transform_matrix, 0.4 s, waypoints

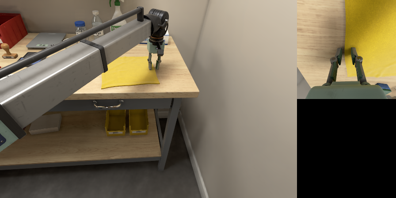R 782 -572 920, 0 0 -100, -12 99 0, 26. Base. Camera 45 -450 1357, 74 -11 -66, -9 -99 6
matrix: -0.992 -0.124 0.002 0.782 -0.124 0.992 0.000 -0.572 -0.002 -0.001 -1.000 0.920; gripper: 0.026
base: 0.000 0.000 0.000

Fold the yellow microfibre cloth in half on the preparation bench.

matrix: -0.992 -0.124 -0.005 0.782 -0.124 0.992 0.001 -0.572 0.004 0.002 -1.000 0.915; gripper: 0.000
